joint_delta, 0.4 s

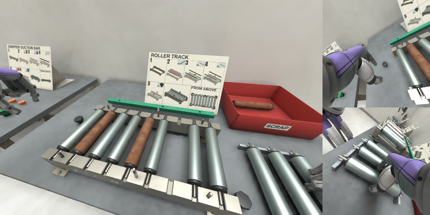R joints 103 110 -86 103 132 -74 -96, 291 -455 832, 0 0 -100, 22 97 0, 32, tips 15 14 124, 15 80 126, 6 43 75, -10 40 66. L joints 133 91 -74 114 86 -79 23, 458 405 1012, 0 0 -100, -100 0 0, 26, tips 15 -18 124, 15 -76 125, 7 -43 74, -10 -40 66. Torso joints 312. Base. Head 0 39. Camera 202 0 1204, 78 0 -63, 0 -100 0

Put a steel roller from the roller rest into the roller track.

R500500500500500500500491t500506500i500493500m500500500r500500500 L500500500500500500500501t500500500m500500500r500500499 B500500500
